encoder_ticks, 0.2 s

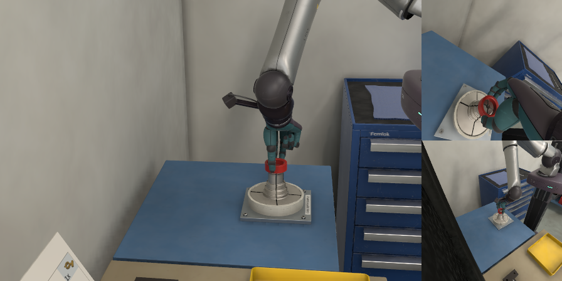R joints 38 63 43 113 96 -74 -10, 413 -116 120, 1 2 -100, -32 -95 -2, 45, tips 16 16 124, 24 76 126, 6 77 125, -10 43 56, -22 42 51. Torso joints 888. Base. Camera 576 1156 690, -1 -93 -37, -100 2 -3
2476,2765,2537,3329,3140,1208,1935,45,16,16,124,24,76,126,6,77,125,-10,43,56,-22,42,51,888,0,0,2048

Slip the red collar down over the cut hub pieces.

2472,2775,2530,3325,3132,1212,1941,30,17,38,120,23,65,123,6,66,122,-10,42,56,-21,41,51,888,0,0,2048
